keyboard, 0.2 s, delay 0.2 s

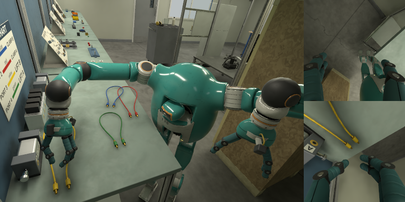R -255 504 364, 4 90 -44, 98 -11 -13, 26, tips 0 -22 146, 12 21 146, -12 21 146. L 314 385 330, 0 100 0, -90 0 44, 126, tips 0 75 145, 12 -74 147, -12 -74 147. Base. Camera 629, 7 53 84, 99 -12 0

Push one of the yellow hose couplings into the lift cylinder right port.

R> a5 f6 s3 i5 q6 j3
